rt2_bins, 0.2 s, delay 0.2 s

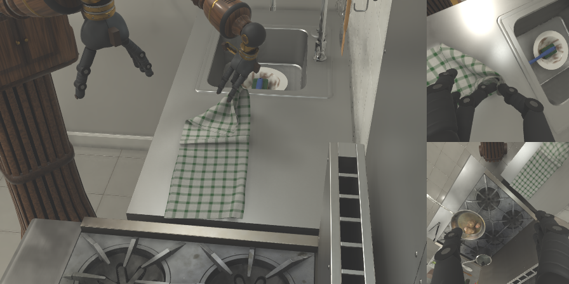R 666 29 583, 0 0 -100, 0 100 0, 126, tips 0 -75 145, 23 74 147, 0 74 147, -23 74 147. L 333 620 143, -36 3 -93, -20 97 11, 0, tips 0 10 144, 23 -78 145, 0 -8 147, -23 -77 145. Camera 1598 -367 1225, -63 43 -64, 59 80 -4

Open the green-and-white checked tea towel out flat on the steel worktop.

0 128 128 128 128 128 128 0 128 128 128 128 128 128 128 128 128 128 128 128 118 144 116 124 129 115 255 128 128 128 128 128 128 128 128 128 128 128 128
